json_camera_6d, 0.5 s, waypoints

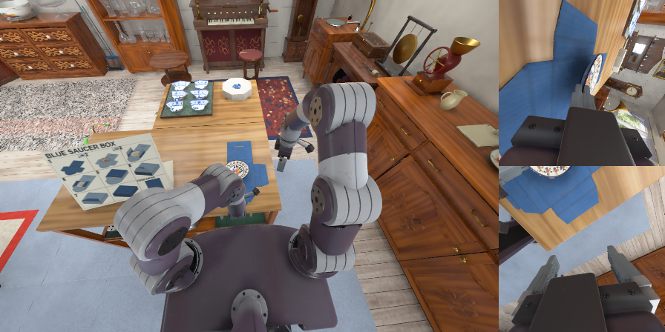R 151 -27 761, 0 56 83, 30 -79 53, 94. L -65 72 853, -7 -46 89, -4 -89 -46, 3. Base. Camera 795, 0 -55 -83
{"right": {"position": [0.151, -0.027, 0.761], "rotation": [-0.953, -0.252, 0.169, 0.303, -0.791, 0.532], "gripper": 0.094}, "left": {"position": [-0.065, 0.072, 0.853], "rotation": [-0.997, 0.067, -0.048, -0.037, -0.886, -0.462], "gripper": 0.003}, "base": [0.000, 0.000, 0.000]}

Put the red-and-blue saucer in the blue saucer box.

{"right": {"position": [0.136, -0.046, 0.778], "rotation": [-1.000, -0.010, 0.005, 0.011, -0.834, 0.552], "gripper": 0.094}, "left": {"position": [-0.038, 0.088, 0.846], "rotation": [-0.997, 0.065, -0.045, -0.037, -0.885, -0.463], "gripper": 0.000}, "base": [0.000, 0.000, 0.000]}
